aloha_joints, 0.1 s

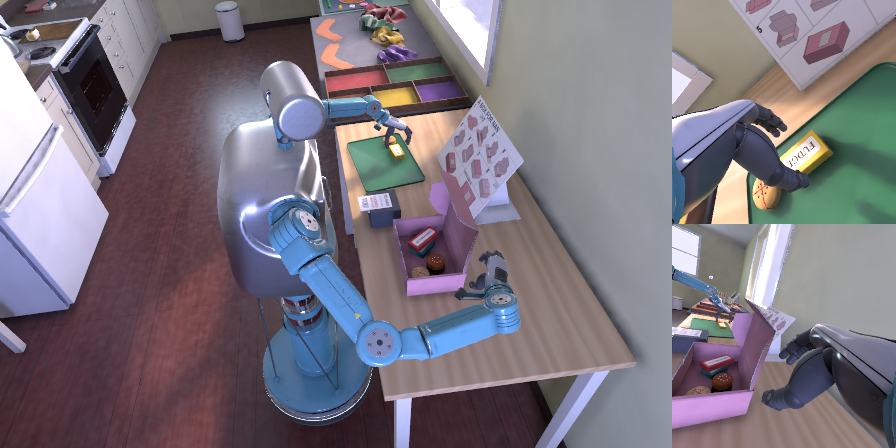R joints 48 54 -38 78 127 -66 -46, 507 -254 218, -12 61 -79, 61 67 42, 57, tips 15 11 124, 21 82 126, 4 83 125. L joints 19 65 -17 68 75 -42 -10, 474 596 57, 0 0 -100, -99 -12 0, 73, tips 15 -3 124, 21 -91 126, 4 -91 125. Torso joints 344. Base. Camera 133 -968 1166, 2 72 -70, 99 -11 -9
[0.323, 1.138, -0.302, 1.182, 1.307, -0.731, -0.175, 0.76, 0.015, -0.003, 0.124, 0.021, -0.091, 0.126, 0.004, -0.091, 0.125, 0.832, 0.945, -0.664, 1.361, 2.211, -1.153, -0.808, 0.59, 0.015, 0.011, 0.124, 0.021, 0.082, 0.126, 0.004, 0.083, 0.125, 0.344, 0.000, 0.000, 0.000]

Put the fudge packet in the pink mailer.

[0.348, 1.062, -0.318, 1.083, 1.304, -0.688, -0.261, 0.76, 0.015, -0.003, 0.124, 0.021, -0.091, 0.126, 0.004, -0.091, 0.125, 0.832, 0.945, -0.664, 1.361, 2.211, -1.153, -0.808, 0.59, 0.015, 0.011, 0.124, 0.021, 0.083, 0.126, 0.004, 0.083, 0.125, 0.344, 0.000, 0.000, 0.000]
